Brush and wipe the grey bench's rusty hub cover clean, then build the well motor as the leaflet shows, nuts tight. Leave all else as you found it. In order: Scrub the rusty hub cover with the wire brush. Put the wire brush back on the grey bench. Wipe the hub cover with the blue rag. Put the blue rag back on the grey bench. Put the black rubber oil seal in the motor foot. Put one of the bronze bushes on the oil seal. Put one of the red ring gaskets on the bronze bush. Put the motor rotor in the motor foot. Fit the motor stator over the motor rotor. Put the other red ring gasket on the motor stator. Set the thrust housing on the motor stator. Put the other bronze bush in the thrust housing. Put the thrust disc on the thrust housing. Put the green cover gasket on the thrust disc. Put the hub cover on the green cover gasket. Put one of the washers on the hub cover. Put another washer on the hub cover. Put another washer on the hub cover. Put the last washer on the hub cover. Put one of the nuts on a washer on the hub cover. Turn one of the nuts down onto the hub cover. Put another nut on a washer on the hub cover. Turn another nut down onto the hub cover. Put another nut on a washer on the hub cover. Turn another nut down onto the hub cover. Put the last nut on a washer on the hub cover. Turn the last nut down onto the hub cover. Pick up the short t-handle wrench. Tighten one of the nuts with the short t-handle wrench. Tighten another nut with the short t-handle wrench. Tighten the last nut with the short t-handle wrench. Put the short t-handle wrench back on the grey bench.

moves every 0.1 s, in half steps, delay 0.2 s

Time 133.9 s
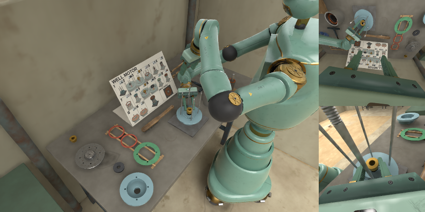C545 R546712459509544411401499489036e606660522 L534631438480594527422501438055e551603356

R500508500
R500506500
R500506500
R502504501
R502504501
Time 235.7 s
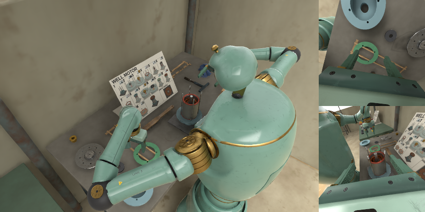C545 R567672475433532433429499571100e671643487 L474704383500600499410501543073e462663312

L469550423499530502497
L478548435499524502500
L487548446500516500497
L491542461500508500500
L494536474500504500497
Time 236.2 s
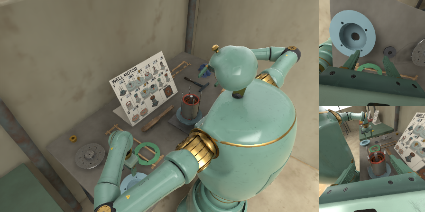C545 R567672475433532433429499571100e671643487 L467717365500600498422501562064e472648294

L498526486
L499516494502500501497
L500506500
L500500500500500500497
hold
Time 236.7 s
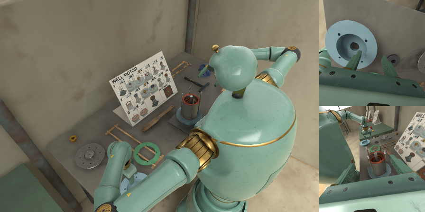C545 R567672475433532433429499571100e671643487 L466723361499600498423501564058e473645293

L500498500500500500497
hold
hold
L502506501
L503516500
L501524498
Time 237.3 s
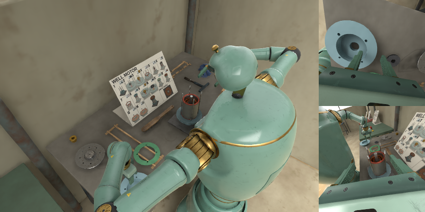C545 R567672475433532433429499571100e671643487 L466723361500600498423501564052e473645293

L501530498500500500497
L501530498
L501524498500500500495
L501516498
L501510498
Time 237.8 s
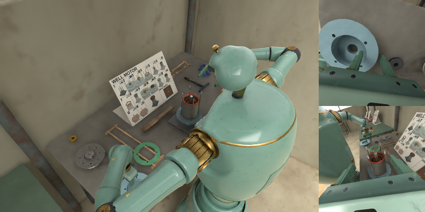C545 R567672475433532433429499571100e671643487 L466730361500600498423501564046e472649294

hold
L500500500
L500498500500500500460
L500498500500500500460
L500500500500500500490
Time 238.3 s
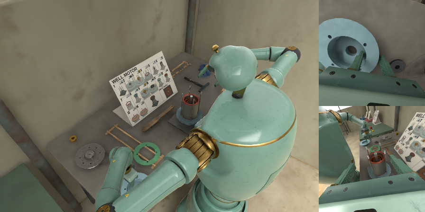C545 R567672475433532433429499571100e671643487 L466732361500600498423501564031e472650294

L500500500500500500490
L500500500500500500490
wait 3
L500496500
L500490500
L500484500
L499476502
L500464503
L502456504
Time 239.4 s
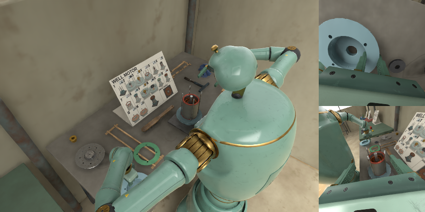C545 R567672475433532433429499571100e671643487 L466731361499600499423500564028e472649294

L502450504
L500440507498500499500
L500444507
L501458506
L499472504
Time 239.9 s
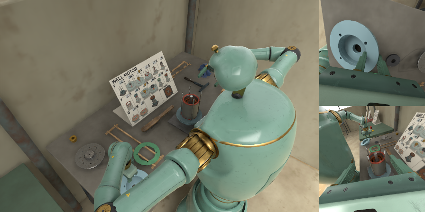C545 R567672475433532433429499571100e671643487 L466721362499600499423500564029e473645293

L499480504
L498486503
L498488503
hold
hold
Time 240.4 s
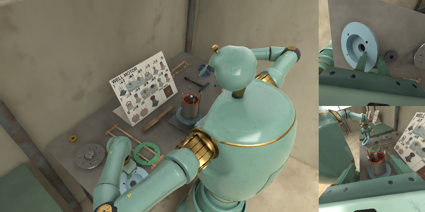C545 R567672475433532433429499571100e671643487 L466718363500600498423501564029e473645293

hold
L498496503
L496500505
L491506509
L487514511
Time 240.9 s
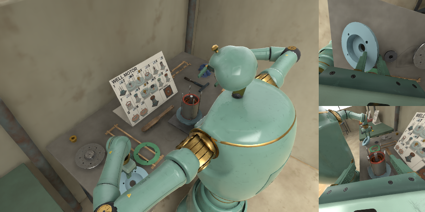C545 R567672475433532433429499571100e671643487 L465718363501600497423503564028e472646294

L486518512
L487518511
R501498498 L487520511
L490520510
L491520509
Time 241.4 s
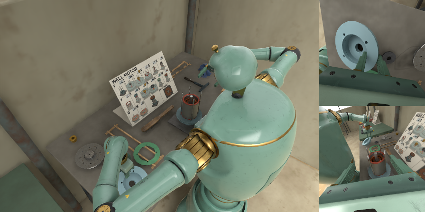C545 R567672475433532433429499571100e671643487 L462723366500600498423502564029e471653296

L491522509
L492520507
L496516505
L498512503
L502512501
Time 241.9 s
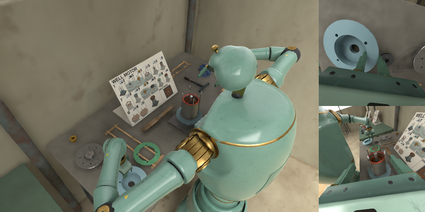C545 R567672475433532433429499571100e671643487 L459728368500600498423501564028e470658298

L500510500
L500512500
L499510502
L499512502
L499514502
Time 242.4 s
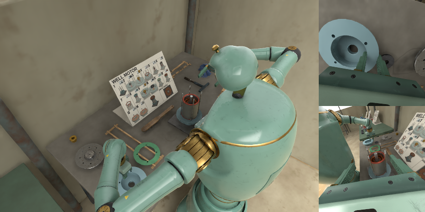C545 R568672475433532433429499571100e671643487 L459730368500600498423502564028e470660299

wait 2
L499508502
L499504502
L499498502
L499504502502500501516
L499502502
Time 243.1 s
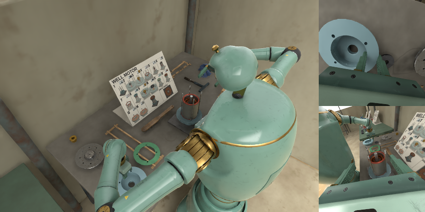C545 R567672475433532433429499571100e671643487 L459730368500600498423501564028e470660299

hold
hold
hold
hold
L500500500
L501488498
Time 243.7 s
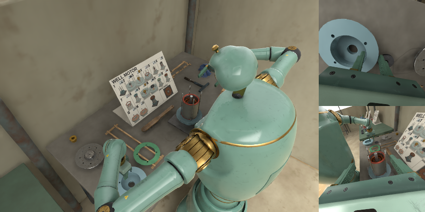C545 R567672475433532433429499571100e671643487 L459730369500600498423501564044e469660299

L504476498500500500503
L511468491
L523468482500500500505
L538480468
L548496458
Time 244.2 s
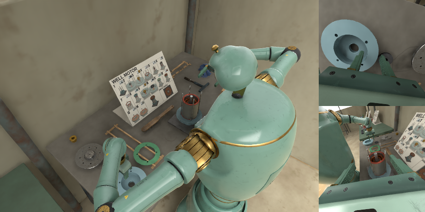C545 R567672475433532433429499571100e671643487 L460725367499600498423501564052e470655297

L543514462
L530528472
L518534486
L508534493500500500505
L502524497
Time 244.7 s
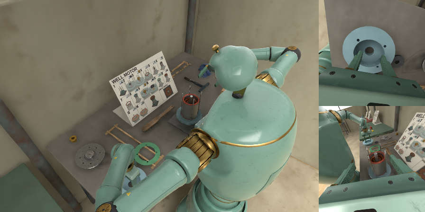C545 R567672475433532433429499571100e671643487 L469728359499600498423500564052e473645293

L501514498
hold
hold
hold
L500500500500500500525
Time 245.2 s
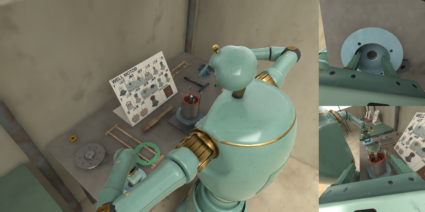C545 R567672475433532433429499571100e671643487 L470732359499600498423501564057e473647293

hold
hold
hold
hold
hold
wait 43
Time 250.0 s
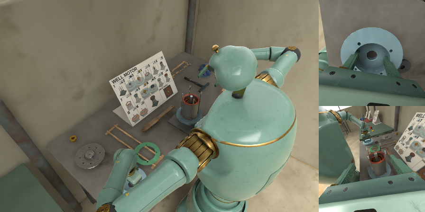C545 R567672475433532433429499571100e671643487 L470732359499600498423500564069e473647293

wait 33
L502496501500500500503
L502494501
L502490501
L502486501
L502482501
L500478500
L500478500
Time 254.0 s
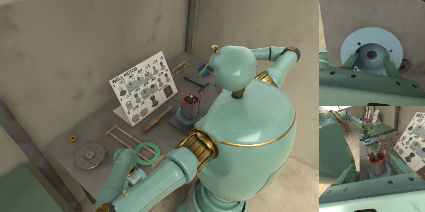C545 R567672475433532433429499571100e671643487 L470732359499600498423501564069e473647293

L502480501
hold
L502486501500500500500
hold
L500486500
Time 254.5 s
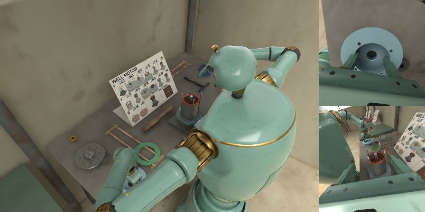C545 R567672475433532433429499571100e671643487 L470731359500600498423501564069e473646293

hold
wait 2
L502478504500500500513
L501468506
L497458510
L495452516
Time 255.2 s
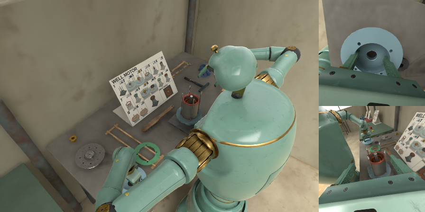C545 R567672475433532433429499571100e671643487 L470728360500600498423501564069e473645293

L497446525
L501444533
L506444546
L508444557e475568538
L509444566
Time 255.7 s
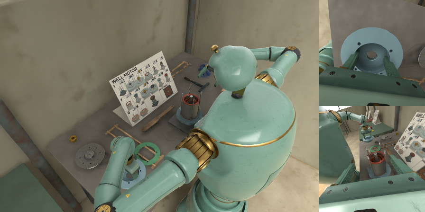C545 R567672475433532433429499571100e671643487 L469717366500600498423502564069e471651296

L509444569
L511444567
L511444567
L511442567
L515442568
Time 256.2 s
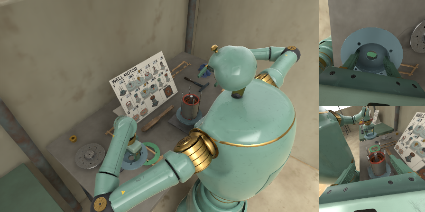C545 R567672475433532433429499571100e671643487 L471706383500600497423502564069e462666313

L526444566
L539446565
L550446564e476458587
L554446562e480444585
L557446561e488438585
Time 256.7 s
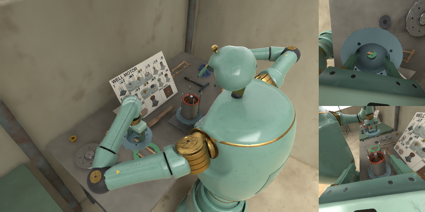C545 R567672475433532433429499571100e671643487 L478694400500600497423501564069e455662336

L557446561e495444588
L558444560e502448588
L558446560e510452589
L558446560e516452586
L558446560e520450584
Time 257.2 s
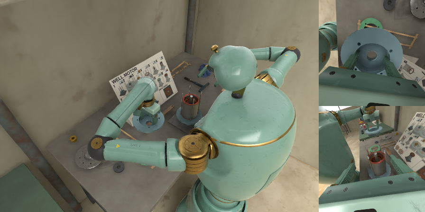C545 R567672475433532433429499571100e671643487 L493684416500600497423501564069e454649359

L559446558e526450580
L559448558e532452575
L560454554e537458571
L563462549e539464568
L567470544e540470564
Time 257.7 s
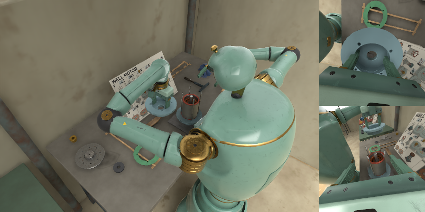C545 R567672475433532433429499571100e671643487 L508673431499600498423501564069e462638379

L568470542e545470560
L569470541e548470557
L568470539e550472554
L564476542e551478552
L558476542e550482547
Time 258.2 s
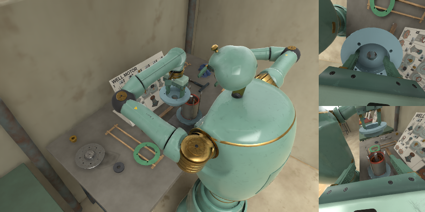C545 R567672475433532433429499571100e671643487 L525669442499600497423501564069e474633396

L552484538
L546486536
L544488535
L543488536
L538490533
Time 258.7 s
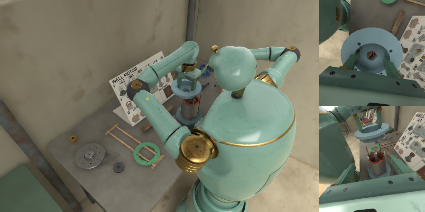C545 R567672475433532433429499571100e671643487 L538668453499600498423501564069e486631406

L533494529
L523496519
L512498511
L505498504e505510504
L500496500
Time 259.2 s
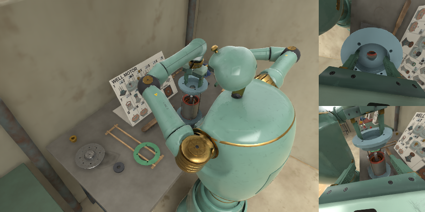C545 R567672475433532433429499571100e671643487 L546670459499600498423501564069e494631412

L501492498
L501492498
hold
hold
hold
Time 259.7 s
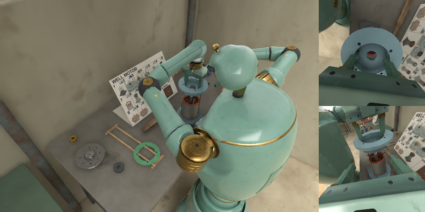C545 R567672475433532433429499571100e671643487 L546672460500600498423501564069e494634412

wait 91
L501492496
L500496493
L500498493
L501496496
L501496496
L501494496
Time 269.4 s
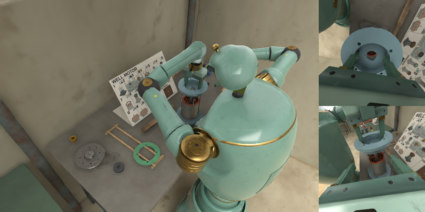C545 R567672475433532433429499571100e671643487 L546673459500600498423501564069e494635412

L501492496
hold
L501488496
hold
hold
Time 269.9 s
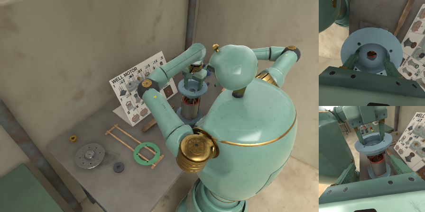C545 R567672475433532433429499571100e671643487 L546675459500600498423501564069e493636412

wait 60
L502488497
L502490497
L501492498
L501492498
L501492498
L502492497
L502492497
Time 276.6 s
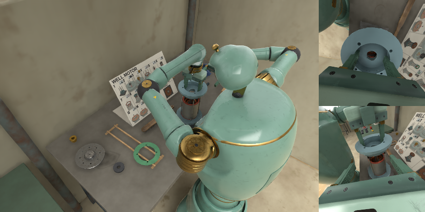C545 R567672475433532433429499571100e671643487 L546676459500600498423501564069e493637412

L501492496
L500492497
L500492497
L501492498
hold
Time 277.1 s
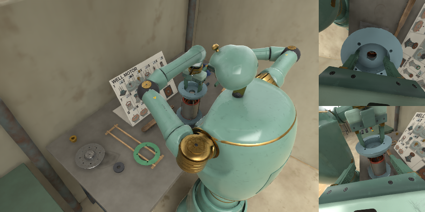C545 R567672475433532433429499571100e671643487 L546678459500600498423501564069e493638412

hold
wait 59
L501492498
L501498498
L500502497
L501504496
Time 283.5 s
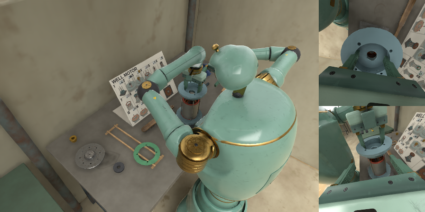C545 R567672475433532433429499571100e671643487 L546679459500600498423501564069e493639412

L501504496
L502506497
L501506498
L501506498
L500502497e500508503
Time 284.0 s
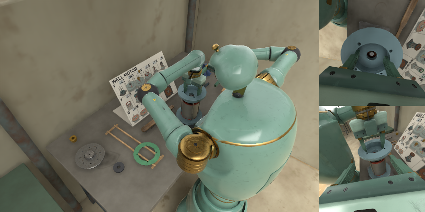C545 R567672475433532433429499571100e671643487 L546684459500600498423501564069e492643412

L501500496e500508503
L502496497
L501492498
L502492497
L500494497
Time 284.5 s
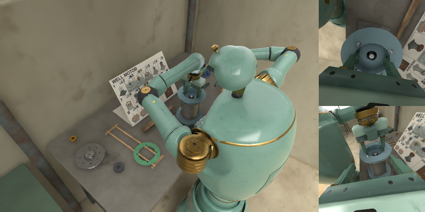C545 R567672475433532433429499571100e671643487 L546687459500600498423501564069e492646413

L500494497
L501492498
L501492498
L501492498
hold
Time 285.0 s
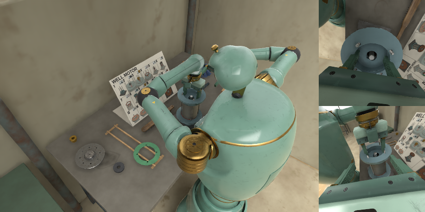C545 R567672475433532433429499571100e671643487 L546689459500600498423501564069e492647413

L502488497
hold
hold
hold
hold
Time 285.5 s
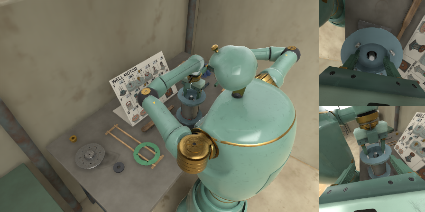C545 R567672475433532433429499571100e671643487 L546689459500600498423501564069e492648413

hold
hold
hold
hold
hold
hold
hold
hold
hold
hold
hold
hold
hold
hold
hold
hold
hold
hold
hold
hold
hold
hold
hold
hold
hold
hold
hold
hold
hold
hold
hold
hold
hold
hold
hold
hold
hold
hold
hold
hold
hold
hold
hold
hold
hold
hold
L500488497
L500490497
L500492497
L500494497
L500498497
L500500497
L500504497500500500500
L500506497
L500508497
L501510498
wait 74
L500508497
L501506498
L501502498
L500500497
L501500498500500500490
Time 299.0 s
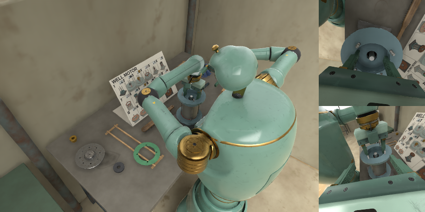C545 R567672475433532433429499571100e671643487 L546690459499600498423501564069e492648413

L501500498500500500490
L501500498500500500495
hold
hold
hold
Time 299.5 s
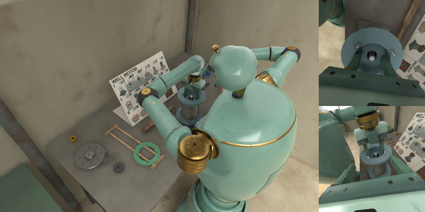C545 R567672475433532433429499571100e671643487 L546690459499600498423501564054e492648413

hold
hold
L498498499
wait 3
L501486498
L501470498
L501450498
L498440496e501458498
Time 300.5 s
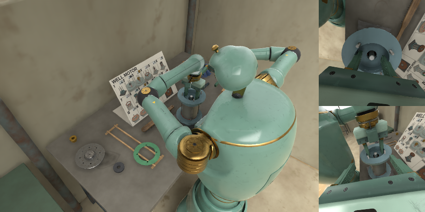C545 R567672475433532433429499571100e671643487 L546687459499600498423501564054e492645412

L484442488500496500500
L468454476501488498500
L442472460503480500500
L424490447504474498500
L416496442502472497500e420500430
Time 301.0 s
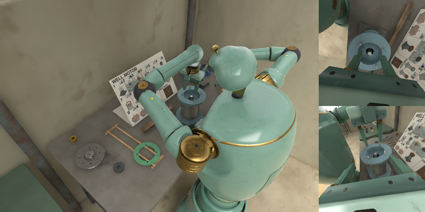C545 R567672475433532433429499571100e671643487 L539674454500600500418500558054e486635407

L415498440502470497500e427504424
L412500444504470498500e431504418
L412506448504468498500e436508414
L409516456506468499500e444520417
L408524463507468500500e451528417
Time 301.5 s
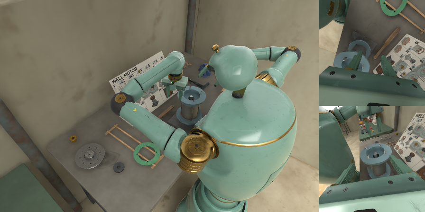C545 R567672475433532433429499571100e671643487 L517674440502600505406500534054e466636387

L408528467507466500500e460532416
L406528469507466500500e467534416
L405530468509466501500
L405534468509466501500
L405532468509466501500
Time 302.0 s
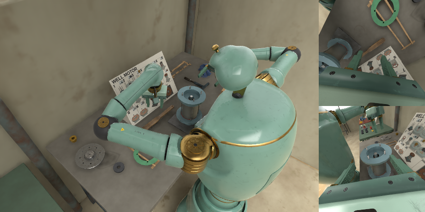C545 R567672475433532433429499571100e671643487 L493681431500599512400499505054e456645364

L405530468509468501500
L405530468510468503500
L405530468510466503500
L404530469509466501500
L404530469509468501500e507530443
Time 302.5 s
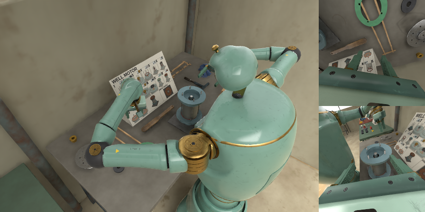C545 R567672475433532433429499571100e671643487 L468689423494598520403499475054e453653343

L402532478509470504500
L401536487509470504500
L402538495508472506500
L403540501507474508500
L402540503507474508500
